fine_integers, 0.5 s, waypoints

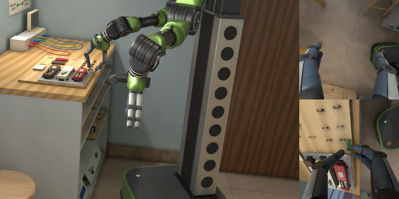R 412 -184 844, 22 -8 -97, -91 34 -24, 21, tips 0 -20 146, 12 19 147, -12 19 147. L 440 591 897, 10 7 -99, -16 -98 -9, 126, tips 0 75 145, 12 -74 147, -12 -74 147. Base. Camera 817 1838 1413, -31 -89 -33, -95 30 10
41235,-18370,84421,-17047,24514,-2905,2108,0,-1958,14568,1151,1855,14656,-1151,1866,14661,44027,59122,89671,-30498,2505,-1435,12610,0,7516,14544,1152,-7409,14653,-1151,-7409,14653,0,0,0

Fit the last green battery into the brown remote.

41165,-18415,82518,-17158,24418,-3085,2696,0,-2258,14568,1151,2155,14657,-1152,2166,14662,43999,59124,89689,-30495,2505,-1429,12610,0,7519,14542,1152,-7410,14652,-1151,-7410,14652,-17,5,3
